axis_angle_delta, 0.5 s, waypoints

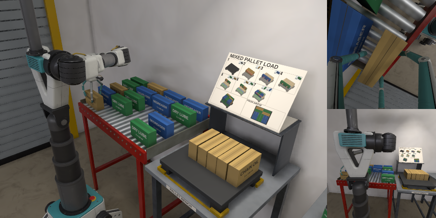R 423 311 896, 4 17 -99, -99 14 -1, 102, tips 0 -57 199, 50 29 199, -50 28 200. Base. Camera -514 -1198 1674, 67 59 -46, 66 -75 0

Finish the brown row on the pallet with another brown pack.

position: 0.0 0.0 0.0; rotation: 0.68 -0.73 -0.07 0.6; gripper: 7.9; thumb: 0.0 1.6 0.2; index: -0.9 -0.5 0.0; middle: 0.9 -0.5 0.0
base: 0.1 0.0 0.0
